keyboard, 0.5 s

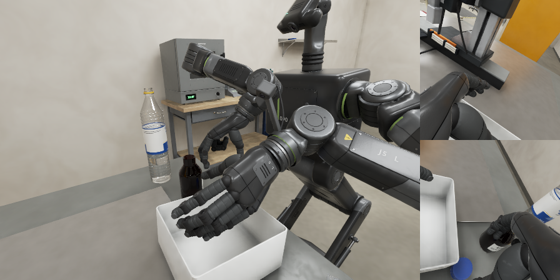R 24 246 484, -2 99 -10, -100 -1 8, 74, tips 15 2 125, 24 91 125, 7 91 125, -10 40 66, -21 39 60. L -34 200 288, -83 50 25, 29 0 96, 96, tips 15 12 123, 21 -106 124, 4 -106 125, -13 -107 122, -28 -104 102. Camera 384, -2 35 94, 100 5 0

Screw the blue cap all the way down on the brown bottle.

R> d1 f53 s4 i5 l1
